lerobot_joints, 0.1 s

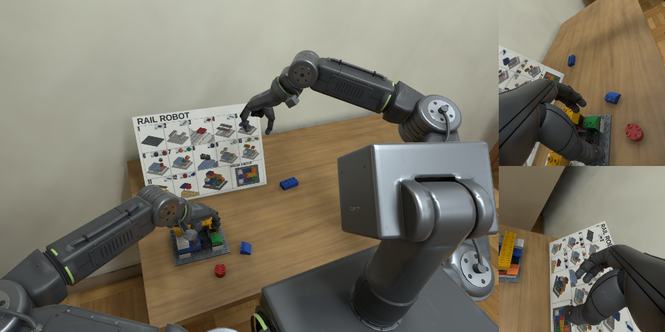R joints 119 31 -98 82 113 -64 1, 571 -59 336, 0 0 -100, 64 77 0, 41, tips 13 13 105, 20 66 105, 5 67 105, -8 34 55, -18 33 50. L joints 102 64 -103 126 97 -48 2, 425 137 149, -7 -6 -100, -52 86 -1, 58, tips 13 -5 105, 20 -75 106, 6 -75 105, -8 -34 56, -18 -33 50. Torso joints 639. Base. Camera -57 245 789, 70 -32 -64, -38 -92 4
{"right_j1.pos": 118.5, "right_j2.pos": 31.3, "right_j3.pos": -97.8, "right_j4.pos": 81.6, "right_j5.pos": 112.7, "right_j6.pos": -63.7, "right_j7.pos": 0.8, "right_grip.pos": 51, "right_thumb_x.pos": 12.8, "right_thumb_y.pos": 12.6, "right_thumb_z.pos": 104.7, "right_index_x.pos": 20.1, "right_index_y.pos": 66.3, "right_index_z.pos": 105.5, "right_middle_x.pos": 5.1, "right_middle_y.pos": 66.7, "right_middle_z.pos": 104.8, "right_ring_x.pos": -8.0, "right_ring_y.pos": 33.7, "right_ring_z.pos": 55.3, "right_little_x.pos": -17.9, "right_little_y.pos": 33.0, "right_little_z.pos": 49.8, "left_j1.pos": 101.7, "left_j2.pos": 64.4, "left_j3.pos": -102.5, "left_j4.pos": 125.6, "left_j5.pos": 96.7, "left_j6.pos": -47.6, "left_j7.pos": 1.7, "left_grip.pos": 72, "left_thumb_x.pos": 12.9, "left_thumb_y.pos": -4.7, "left_thumb_z.pos": 104.9, "left_index_x.pos": 20.0, "left_index_y.pos": -75.3, "left_index_z.pos": 105.7, "left_middle_x.pos": 5.6, "left_middle_y.pos": -74.7, "left_middle_z.pos": 105.5, "left_ring_x.pos": -8.3, "left_ring_y.pos": -33.6, "left_ring_z.pos": 56.1, "left_little_x.pos": -18.2, "left_little_y.pos": -32.7, "left_little_z.pos": 50.5, "t1.pos": 639.5, "forward.pos": 0.0, "left.pos": 0.0, "turn_left.pos": 0.0}

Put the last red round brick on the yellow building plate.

{"right_j1.pos": 118.5, "right_j2.pos": 31.3, "right_j3.pos": -97.8, "right_j4.pos": 81.6, "right_j5.pos": 112.7, "right_j6.pos": -63.7, "right_j7.pos": 0.7, "right_grip.pos": 51, "right_thumb_x.pos": 12.6, "right_thumb_y.pos": 12.7, "right_thumb_z.pos": 104.7, "right_index_x.pos": 19.3, "right_index_y.pos": 66.1, "right_index_z.pos": 105.4, "right_middle_x.pos": 5.1, "right_middle_y.pos": 66.5, "right_middle_z.pos": 104.7, "right_ring_x.pos": -8.1, "right_ring_y.pos": 33.8, "right_ring_z.pos": 54.8, "right_little_x.pos": -17.7, "right_little_y.pos": 32.6, "right_little_z.pos": 49.4, "left_j1.pos": 96.9, "left_j2.pos": 61.7, "left_j3.pos": -100.5, "left_j4.pos": 122.5, "left_j5.pos": 107.4, "left_j6.pos": -50.2, "left_j7.pos": -23.4, "left_grip.pos": 65, "left_thumb_x.pos": 12.8, "left_thumb_y.pos": -6.2, "left_thumb_z.pos": 105.0, "left_index_x.pos": 20.0, "left_index_y.pos": -73.1, "left_index_z.pos": 105.7, "left_middle_x.pos": 5.6, "left_middle_y.pos": -70.9, "left_middle_z.pos": 105.4, "left_ring_x.pos": -9.1, "left_ring_y.pos": -33.6, "left_ring_z.pos": 55.5, "left_little_x.pos": -17.9, "left_little_y.pos": -32.7, "left_little_z.pos": 50.8, "t1.pos": 639.5, "forward.pos": 0.0, "left.pos": 0.0, "turn_left.pos": 0.0}
